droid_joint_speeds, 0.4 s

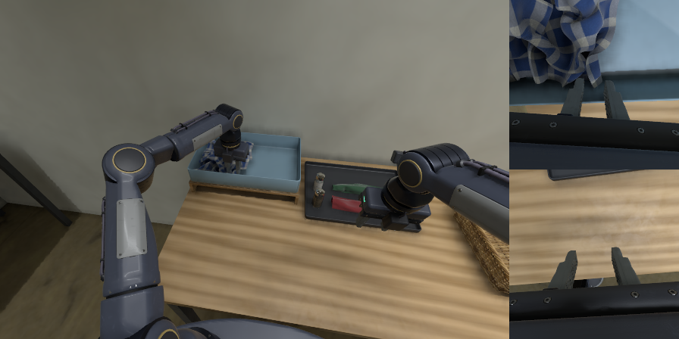R joints -35 -2 -22 115 -25 63 23, 372 -221 262, 18 0 -98, -3 -100 0, 46. L joints 14 63 49 57 -62 85 21, 626 171 131, 0 0 -100, -14 -99 0, 27. Torso joints 569. Base. Head 8 45. Camera 53 11 725, 70 10 -71, 14 -99 0

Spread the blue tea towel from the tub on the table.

[0.00, 0.00, 0.00, 0.00, 0.00, 0.00, 0.00, 0.59, 0.07, 0.08, -0.01, 0.10, -0.07, -0.12, 0.05, 0.76, 0.001, 0.000, 0.000, 0.000, 0.00, 0.00]
